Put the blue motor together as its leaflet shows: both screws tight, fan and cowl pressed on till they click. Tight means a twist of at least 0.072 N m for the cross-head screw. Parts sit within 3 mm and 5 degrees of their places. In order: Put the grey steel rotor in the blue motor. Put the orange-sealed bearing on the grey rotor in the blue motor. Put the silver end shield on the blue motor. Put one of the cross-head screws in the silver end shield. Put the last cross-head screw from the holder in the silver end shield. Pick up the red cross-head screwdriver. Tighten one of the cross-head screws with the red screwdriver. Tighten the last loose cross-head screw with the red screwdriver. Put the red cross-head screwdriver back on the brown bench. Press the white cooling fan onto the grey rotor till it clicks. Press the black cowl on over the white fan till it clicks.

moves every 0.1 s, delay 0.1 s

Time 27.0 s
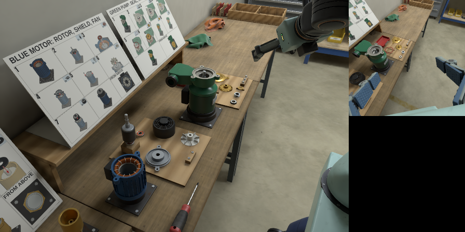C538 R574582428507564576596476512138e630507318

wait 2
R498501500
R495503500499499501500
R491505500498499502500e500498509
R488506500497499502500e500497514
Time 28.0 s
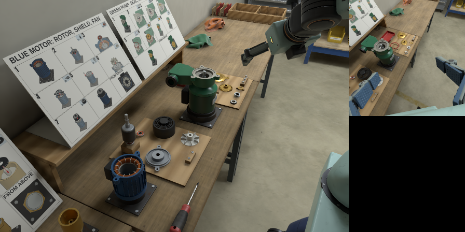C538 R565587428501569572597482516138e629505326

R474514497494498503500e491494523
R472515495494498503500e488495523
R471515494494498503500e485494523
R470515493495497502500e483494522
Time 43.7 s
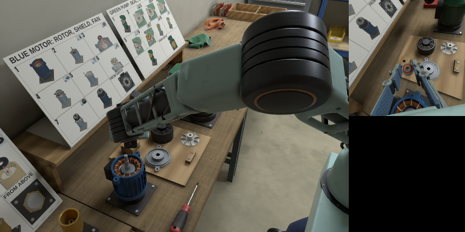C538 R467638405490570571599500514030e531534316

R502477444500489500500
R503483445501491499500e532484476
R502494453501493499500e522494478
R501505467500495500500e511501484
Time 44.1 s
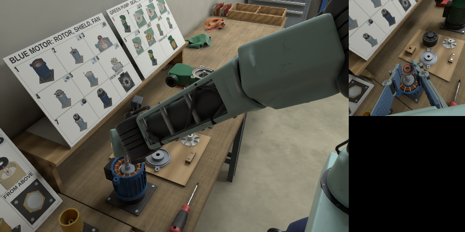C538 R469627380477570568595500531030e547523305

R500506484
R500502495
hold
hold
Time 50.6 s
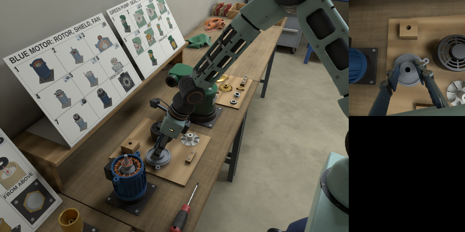C538 R483665418461592507520500598042e568534406

R499448491500508500500
R498446483500509500500
R496448477500510500500
R495454470499511500500
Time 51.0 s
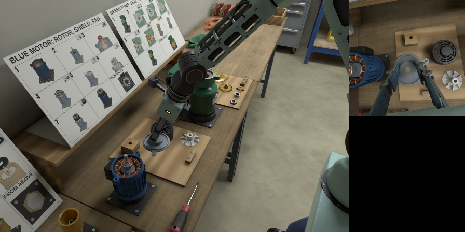C538 R483642411462592513533500594042e574520394

R495458463499511500500
R494463456500511500500
R493470451500511499500
R492479448499510499500
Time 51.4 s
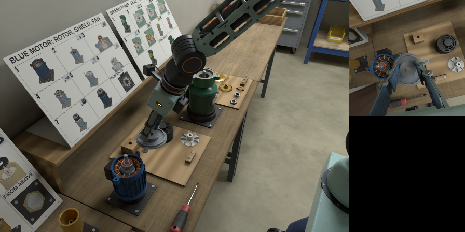C538 R481628396465592518546500589042e575511380

R493488448499509500500
R495498457500506500500
R496504468500504500500
R498505484
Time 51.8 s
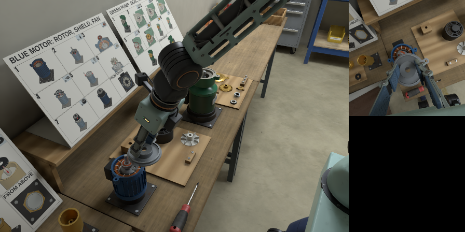C538 R478624376468592523556499583042e571506367

R499502495
hold
hold
R489504507
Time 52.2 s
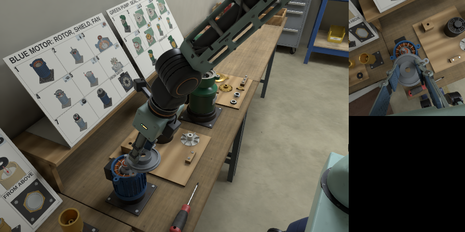C538 R478625373468592522557500582042e569507365

R478508515500501500500
R472511519500502500500
R472511519500502501500
R480510513500502501500
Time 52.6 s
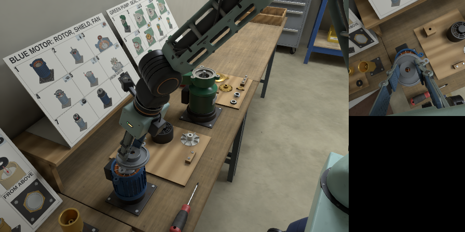C538 R469629379469592523559500581042e562511371

R490510507
R497509502
R500510500
R501514500
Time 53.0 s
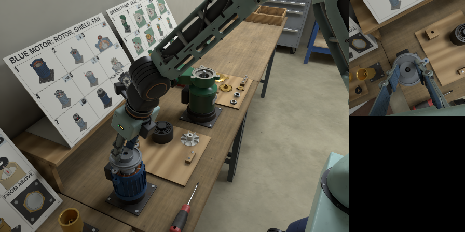C538 R464634382469592523560500580042e556516374

R500517500
R500516499
R501513500
R501506500
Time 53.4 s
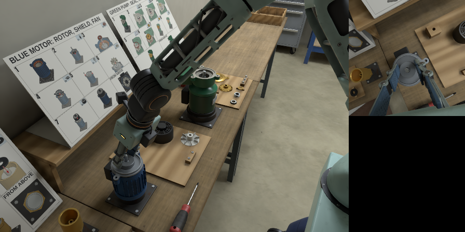C538 R464640382469592523560500580042e553518374

R501504500
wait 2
R501502500500501499500
R501501500500502499500
hold
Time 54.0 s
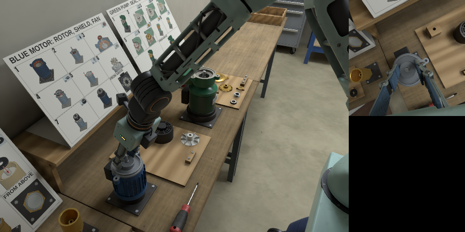C538 R464640382468592524560500580042e552518374

R501500500500501500500
hold
hold
hold
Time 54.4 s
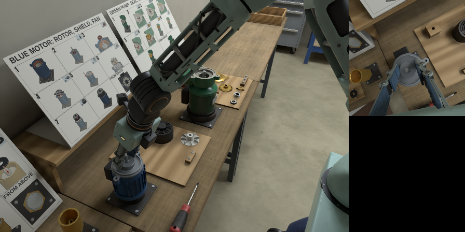C538 R465640382469592524562500579042e552518374

R500501500500500500518
hold
hold
hold
hold
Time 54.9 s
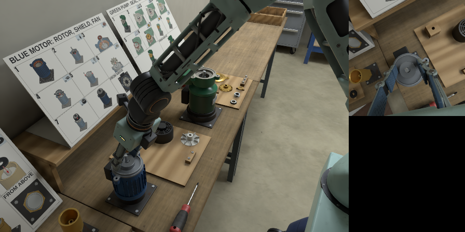C538 R464641382469592524562500579059e552518374

R500499500
hold
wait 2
R501487501499501499500
R504474503499503498500
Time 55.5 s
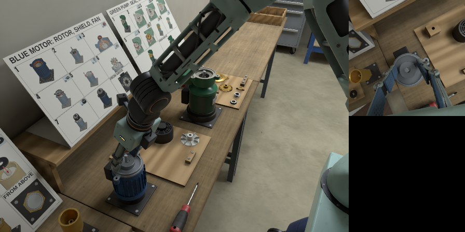C538 R465638382470592524562500578060e553518374

R512470509498504497500
R520476514497505496500
R530492522495507495500
R538508527494509495468
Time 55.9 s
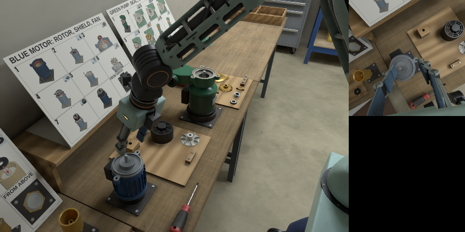C538 R473629388476595522568500573060e562513375

R541521529494510494500
R540528528493511493500
R538533526493511493500
R538536526492511493500e504515529
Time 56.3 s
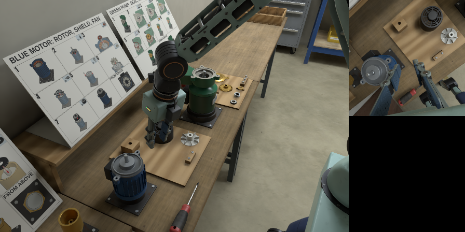C538 R488638398487598516578501563029e566514381

R535537524492510494500e504518531
R533538523493510495500e503520529
R531539521494509496500
R529539520494508497500
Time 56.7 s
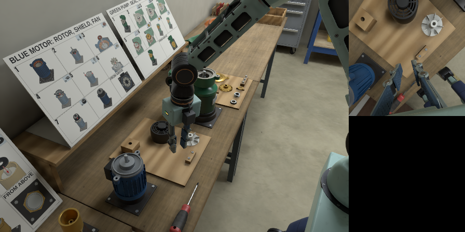C538 R503654409497600506586500550028e568522393

R522534516496506497500
R515525510497504498500
R507513504
hold
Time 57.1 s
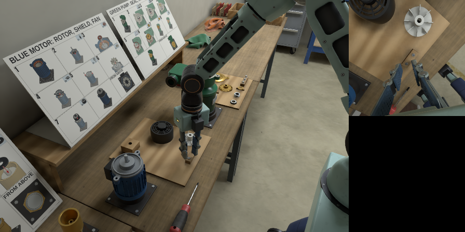C538 R512668415500600499590500543028e568531404

hold
hold
R499506498500500500489
R498511497
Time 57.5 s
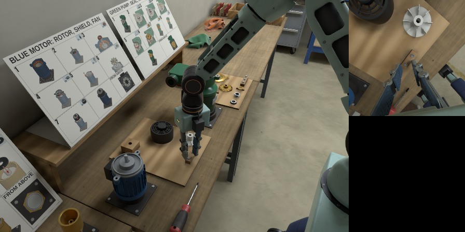C538 R512669414500600499590500543026e568532404

R498512498
R498510499
R499507499
R499507499500500500500
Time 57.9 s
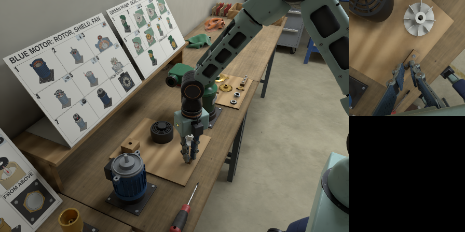C538 R511671414500600500590500543017e566533404

hold
hold
R500505500
R500502500499500500491
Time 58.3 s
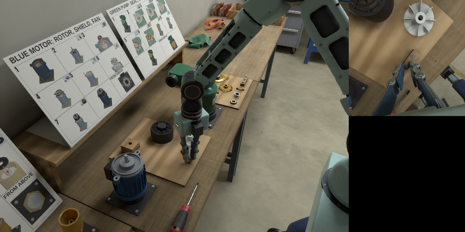C538 R511671414500600500590500543017e565533404

R499502500500500500491
R499502499500500500492
R500501499500500500491
hold
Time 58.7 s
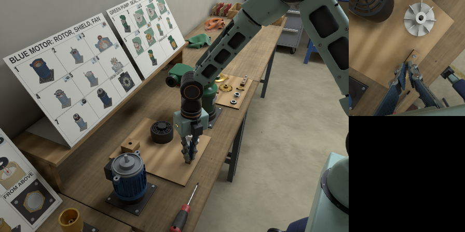C538 R511671414500600500590500543008e565533404

hold
hold
hold
R500500500
R500497500
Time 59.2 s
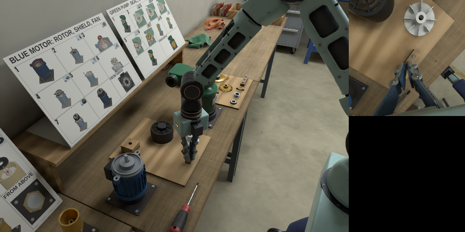C538 R511671414500600500590500543007e565533404

R500493500
R500489500
R500486500
R498481499500502500500
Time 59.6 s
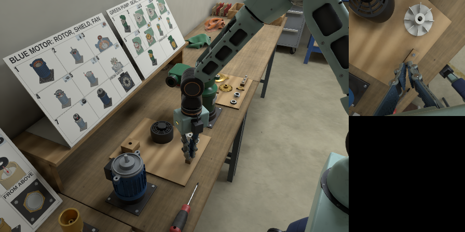C538 R511668414500600500590500543007e567531403

R494476497499504500500
R483470492499511500500
R473466487500518500500
R464465481500523500500
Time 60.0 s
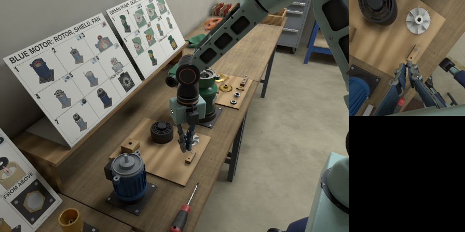C538 R506656411500600499595500532007e569526399

R460466479500527500500
R458469478500529500500
R457471477500529500500
R456475476500528500500
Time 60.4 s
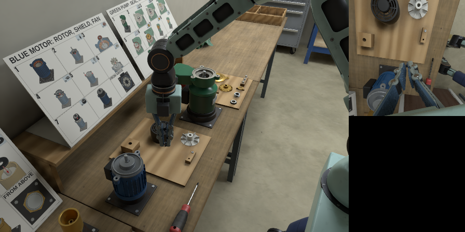C538 R489642402500600500600500491007e561522389

R456480477499525501500
R463491480500518501500
R474501486500511500500
R486503493500506500500
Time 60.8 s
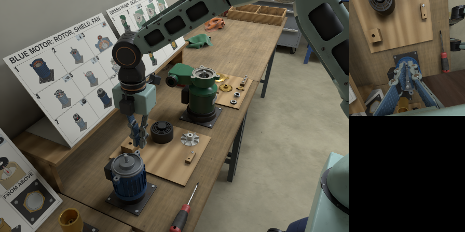C538 R472635393501600500592499460007e550524382

R495501498
R500500500500500501500
hold
R500500500
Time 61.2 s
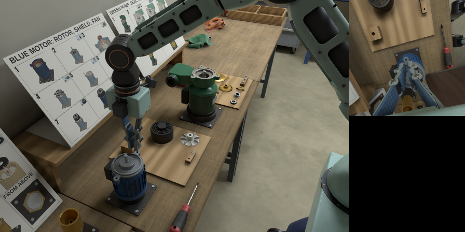C538 R470636392500600500590500457007e547526381

R500500501
R501502503
R503505506
R503507505
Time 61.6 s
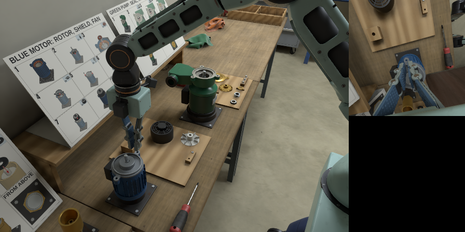C538 R470637393500600500590500457007e547526382

R501508502
R500507500
R500507500
R500507500
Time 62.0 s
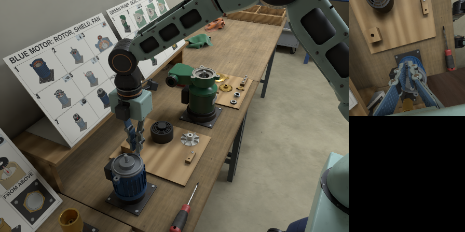C538 R471640393500600500590500457007e547527383

R500507500
hold
hold
R500501500500500500521
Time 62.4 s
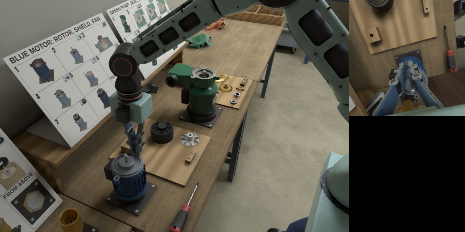C538 R470642393500600500590500457007e546528383

hold
hold
hold
hold
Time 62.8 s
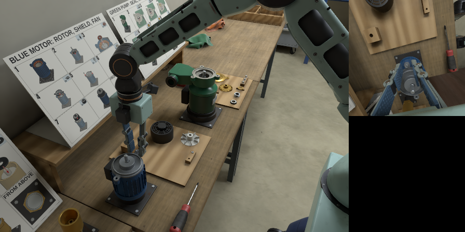C538 R470642393500600500590500457028e546528383

hold
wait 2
R504491502500498500500
R510485506500495500500
R523494514500490500500
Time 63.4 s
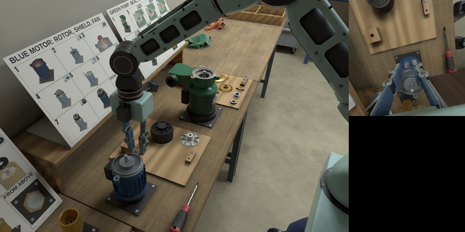C538 R471640394500600500591500459028e547528383

R535511521500484500500
R542523527500478500500
R544529527500473500500
R545533528500471499500
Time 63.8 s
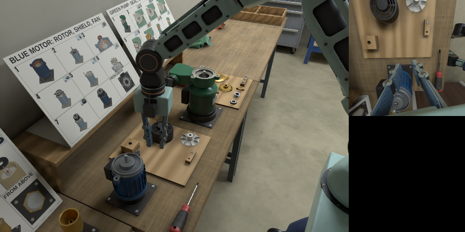C538 R489647405500600500600500491028e559524390

R544534527500471499500
R544536526500472499500
R542535525500474500500
R534530521500481500500
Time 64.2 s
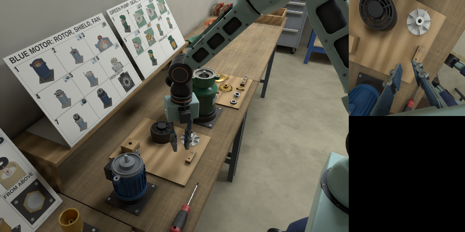C538 R506660415500600499596500528028e565528399

R526523515500488500500
R513512508501494500500
R505504503
hold
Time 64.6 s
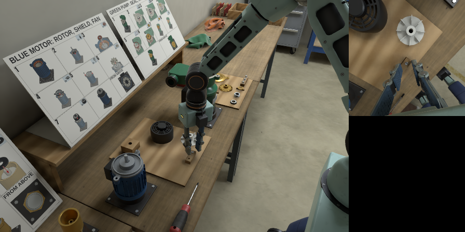C538 R515668421500600499590501543028e571532406

hold
R499503501500500500489
R498506502
R498507502
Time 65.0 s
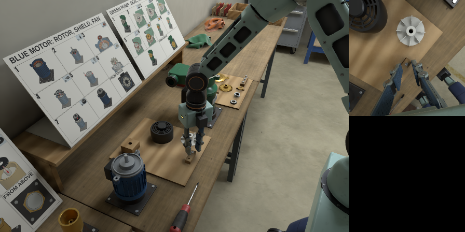C538 R515670421500600500590500543018e570533406

R499507501
hold
hold
R501502500500500500483
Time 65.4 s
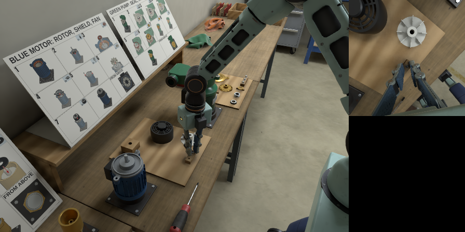C538 R514671421500600500590500543017e569534407

hold
hold
hold
hold
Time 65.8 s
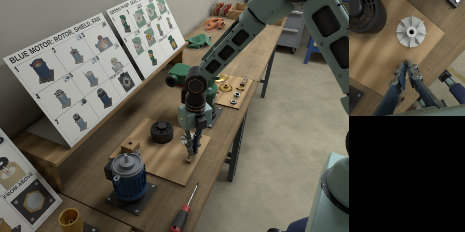C538 R515671421500600500590500543007e569534407

hold
hold
R499497499
R499493499
R500489500
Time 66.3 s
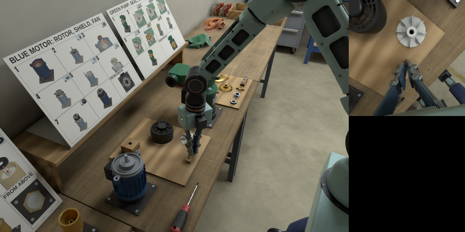C538 R514671421500600500590500543007e570533406

R500487500
R499482499500501500500
R495477496500502500500
R487471487500506499500
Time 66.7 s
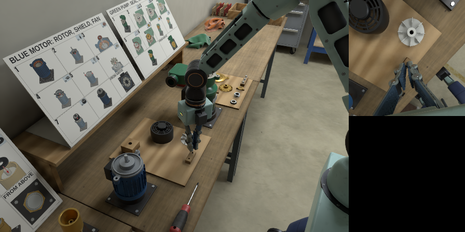C538 R514665421500600500590500543007e572530404

R477468478499510499500
R470467472499513500500
R467468469500515500500
R466469467500516500500
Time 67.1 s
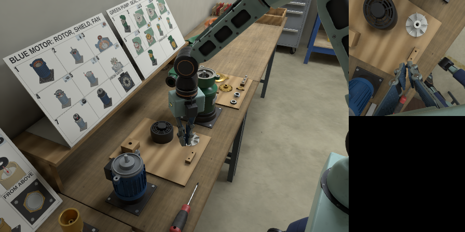C538 R505652413500600500595500530007e569524397

R465471466499517500500
R465473466499518500500
R464475466500518500500e482497483
R463477465500518500500
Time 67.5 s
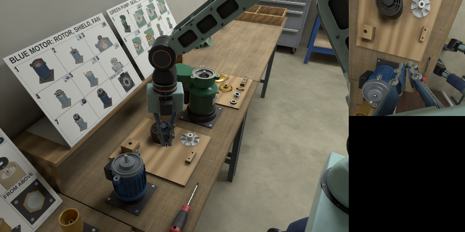C538 R488637396500600500600500501007e560519385

R463480464499518500500
R462484463499517501500
R461489462500516501500
R462500462500515500500
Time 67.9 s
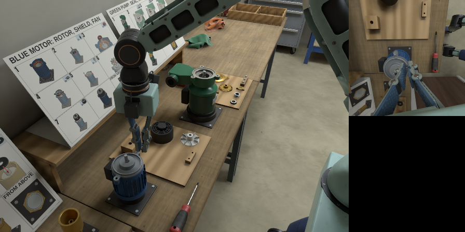C538 R472629380500600499597500475007e549521377

R464510465500513500500
R474517475500509501500
R484519485500506501500
R494512495
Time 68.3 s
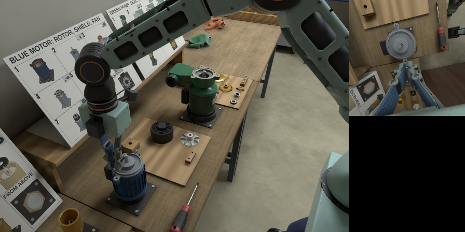C538 R460633368501600500591499460007e539527372

R498504499500501501500
hold
hold
R502504505
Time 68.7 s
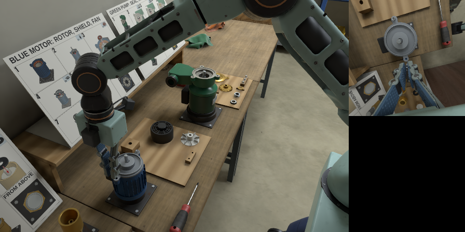C538 R458636366500600500590500457007e538529372

R504507509
R504508507
R502507502
R500507500
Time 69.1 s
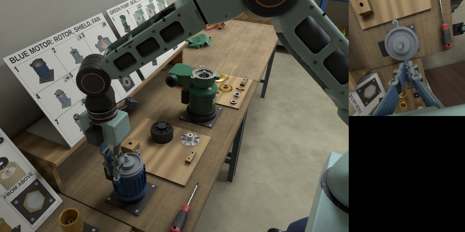C538 R459638369500600500590500457007e538530373

R499507500
R500507500
R500507500
hold
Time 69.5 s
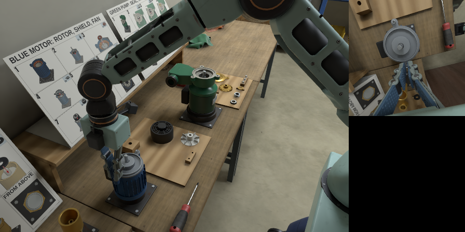C538 R459641369500600500590500457007e537531373

R501502500
hold
hold
R501502499500500499521
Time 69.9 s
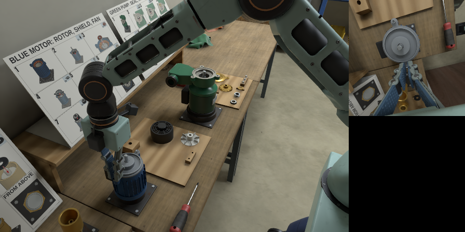C538 R459642369500600500590500457007e537531373

hold
hold
hold
hold
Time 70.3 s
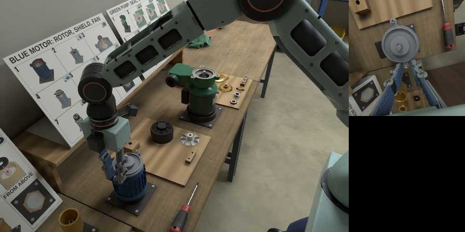C538 R459642369501600500590499457028e536531373

hold
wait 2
R504488499502500500500
R511478496505500498500
R528481487510500495500
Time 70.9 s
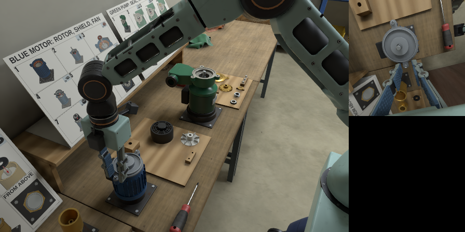C538 R460639369501600502590500457028e537530373

R543493480514499493500
R551507476518499491500
R552518477521499489500
R549530478523499489500
